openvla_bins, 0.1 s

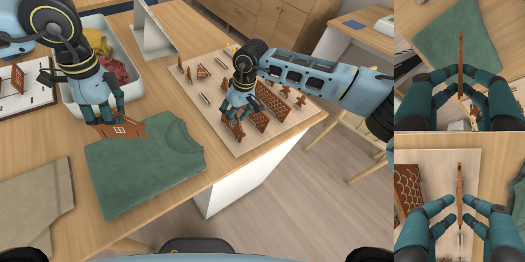R 128 -52 621, 0 57 82, -87 40 -29, 12, tips 18 -15 130, 19 13 130, -19 13 130, -19 -13 130. L -199 -32 430, 0 57 82, 0 -82 57, 0, tips 18 9 129, 19 -7 128, -19 -7 129, -19 9 129. Base. Head 0 55. Camera 581, 0 -57 -82

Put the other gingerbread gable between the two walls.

128 128 128 128 128 128 16 128 129 128 128 128 128 128 129 128 128 127 128 128 128 128 128 128 128 0 128 128 128 128 128 128 128 128 128 128 128 128 128 128 128 128 128
